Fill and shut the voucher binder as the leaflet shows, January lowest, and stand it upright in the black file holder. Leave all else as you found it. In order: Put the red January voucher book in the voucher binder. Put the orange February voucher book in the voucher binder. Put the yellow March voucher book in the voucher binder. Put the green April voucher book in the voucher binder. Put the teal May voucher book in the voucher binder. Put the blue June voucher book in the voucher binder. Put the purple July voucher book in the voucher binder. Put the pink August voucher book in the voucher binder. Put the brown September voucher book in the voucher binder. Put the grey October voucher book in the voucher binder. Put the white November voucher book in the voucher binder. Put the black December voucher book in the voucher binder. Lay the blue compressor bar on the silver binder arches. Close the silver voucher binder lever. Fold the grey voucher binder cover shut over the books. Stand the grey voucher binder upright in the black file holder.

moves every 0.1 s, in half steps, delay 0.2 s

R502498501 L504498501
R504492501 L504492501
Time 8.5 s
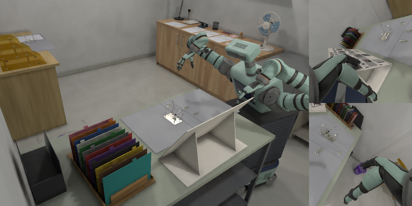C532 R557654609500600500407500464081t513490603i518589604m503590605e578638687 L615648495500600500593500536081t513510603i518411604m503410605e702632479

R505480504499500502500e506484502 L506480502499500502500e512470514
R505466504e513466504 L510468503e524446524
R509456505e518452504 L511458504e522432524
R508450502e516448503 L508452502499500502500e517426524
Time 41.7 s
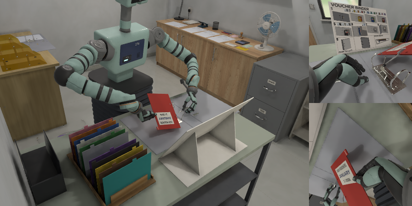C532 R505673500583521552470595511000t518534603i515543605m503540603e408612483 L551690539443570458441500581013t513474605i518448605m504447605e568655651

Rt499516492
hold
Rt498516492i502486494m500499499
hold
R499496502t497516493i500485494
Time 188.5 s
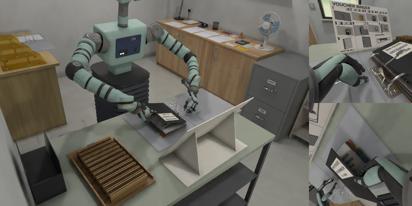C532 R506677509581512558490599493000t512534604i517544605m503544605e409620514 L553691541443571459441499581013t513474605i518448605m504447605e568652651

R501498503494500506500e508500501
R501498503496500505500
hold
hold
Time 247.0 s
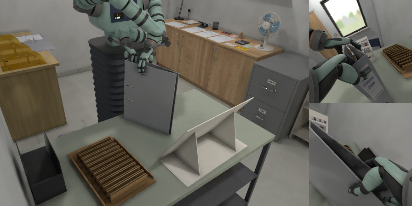C532 R494622521503599489443493418046t513508605i518566605m503568605e448534539 L472624537488592463422514561000t513467604i519456606m504456605e513608614

hold
L499494504498500499500
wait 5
Li497519490
L499498504t500492497i498509496m499500500
L499500504t500501500i500499500m500499500e510490495
L501500504502502501500e513490494
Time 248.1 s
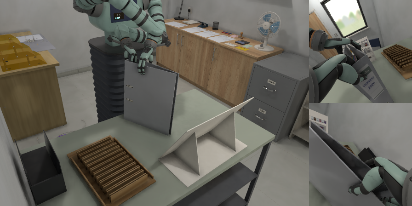C532 R494622521503599489443493418046t513508605i517566605m503567605e448534539 L472624537488592463422515560000t513467604i518456606m504456605e513608614

Lt500502500i501499500m500498500e507494498
L499498504500500500500t500502500i500499500m500497500
Lt500503500i500497499m500496500
Lt500510500i500486500m500490500
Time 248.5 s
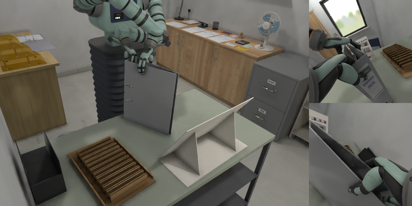C532 R494622521503599489443493418046t513508605i517566605m503568606e448534539 L472624537488592463422514561002t513469604i519454606m503455605e514607614

Lt500508500i500489499
L501496503i499493500m500493501
Lt499502501
hold
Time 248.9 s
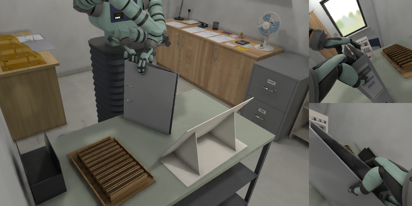C532 R494622521503599489443493418046t513508605i517566605m503568606e448534539 L472624537488592463422514561019t513477604i519443606m503446605e514607614

Lm500499500
L501480511e510492495
L504454520e518480489
L508436528e521472486
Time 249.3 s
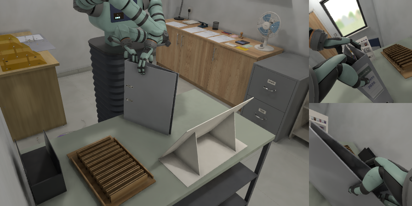C532 R494622521503599489443493418046t513508605i517566605m503568606e448534539 L472623538488592463422514561022t512478605i518443606m503444605e515606613

L511428533e521470486
R499496504 L514440549495500496500e518494502
L519464571487500489500e506544535
R499494504 L528490584481502486500e505574564
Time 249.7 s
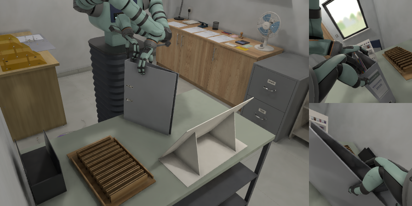C532 R494622521503599489443493418046t513508605i517566605m503568606e448534539 L474610544488592462422515561022t512478605i518443606m503443605e519602611

L537508589481504488500e523570579
R501482504 L549522583485510489500e569536579
R501466504500502500500 L560534568488520492500e618492578
R499444502 L567540553491528495500e646450576
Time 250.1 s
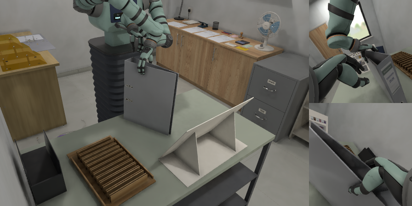C532 R494621521503599490443493418046t513508605i517566605m503568606e448534539 L481609561494587451426530561022t512478605i518443606m503443605e522614624

R496426499500504500500 L570544545497532497500e650412577
R485410493501506498500 L569544541498534499500e635392585
R469406486501506498500 L569544541498534499500e611388594
R450420473500506500500 L567544540498534499500
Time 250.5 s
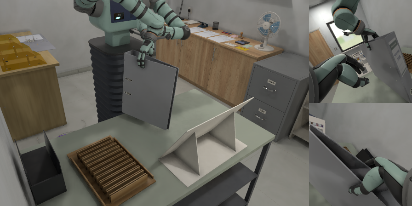C532 R493608519504599490441494420046t512508605i517565605m503567606e443524540 L498620572484584448444536574022t512478605i518443606m503443605e557599645

R433436460500508500500 L568542538498534499500
R423448450500508500500 L561538534498532499500
R418456447500508500500 L550532528498526499500
R416460446501508498500 L532520519500518500500e508468534
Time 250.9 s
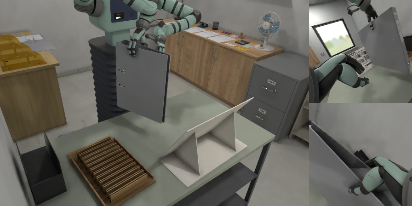C532 R482596512504599490437495423046t512508605i517565605m503567606e433517539 L510629580474583451462538584022t512478605i518443606m503443605e569585662

R416460446501508498500 L512508510
R415460445500508500500
R416458446500508500500
R418458449500508500500e429510492
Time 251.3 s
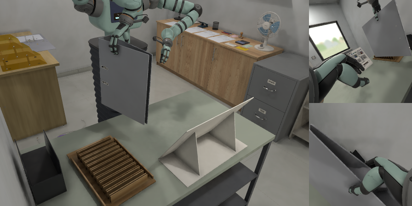C532 R464589500505600491433497426046t512508605i517565605m503567606e415512537 L516633583469583453471538588022t512478605i518443606m503443605e572578672

R418458449500508500500e426522489
R418460449500508500500e434520496
R420460449500508500500e442514503
R422460450500508500500m501485495e447518502
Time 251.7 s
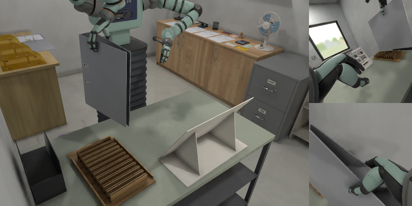C532 R446582487504600492428498430046t512508605i517565605m503567606e398514535 L516633583469583454471538588022t512478605i518443606m503443605e572577672

R422462450498508499500e455516502
R422468450498506499500e463512505
R425470451500506500500e468516502
R425474453500506500500
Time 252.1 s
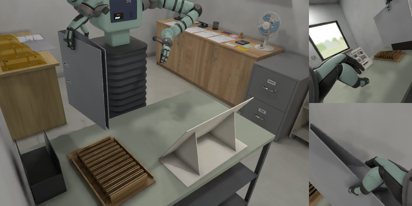C532 R428576474505600492424499435046t512508605i517565605m504567606e385518536 L516633583469583454471538588022t512478605i518443606m503443605e572578672

R426480455
R428482456498504499500
R430482457
R432486457498504499500
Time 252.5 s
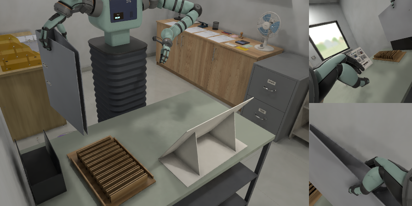C532 R409573461505600493421499438046t512508605i517565605m504567606e377522537 L515633582469583454471538588022t512478605i518443606m503443605e572577672

R434488456 L503498505
R434488456500502500500
R432488457500502500500
R437488461498502499500
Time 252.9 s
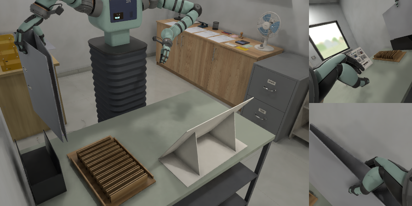C532 R395573451505600493420500440046t512508605i517565605m504567606e376525536 L516633582469583454471538588022t512478605i518443606m503443605e572577672

R442486465498504499500t504536491
R456486473
R474488483
R487488494
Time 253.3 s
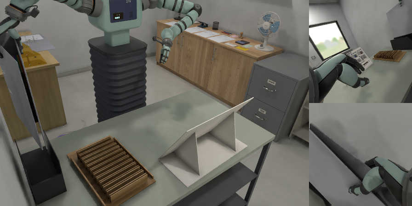C532 R380573441505600494419501442046t513508605i517565605m504567605e379529532 L516633582469583454471538588022t512478605i518443606m503443605e572577672

R497486501
hold
hold
hold
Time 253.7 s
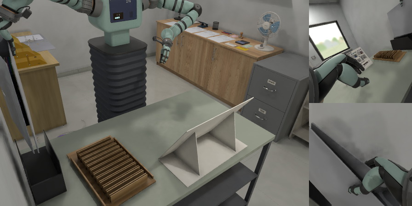C532 R377573438505600494419500442046t513508605i517565605m504567605e382531530 L516633582469583454471538588022t512478605i518443606m503443605e572577672

hold
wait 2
R505486512 L504496508
hold
L502498507
